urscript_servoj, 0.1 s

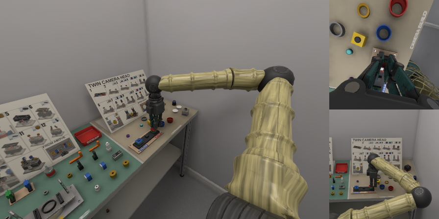R joints 151 69 35 123 -73 -83 127, 571 -395 61, 2 0 -100, -99 -12 -2, 12. Torso joints 420. Base. Head -41 31. Camera 118 -61 491, 64 -57 -51, -66 -75 0
servoj([2.6386, 1.2018, 0.6161, 2.1523, -1.2738, -1.4524, 2.2104])
rq_move(227)
set_torso([0.420])
set_base([0.000, 0.000, 0.0000])
set_head([-0.7233, 0.5364])

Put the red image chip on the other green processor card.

servoj([2.6412, 1.1988, 0.6176, 2.1513, -1.2690, -1.4544, 2.2106])
rq_move(240)
set_base([0.000, 0.000, 0.0005])
set_head([-0.7217, 0.5370])
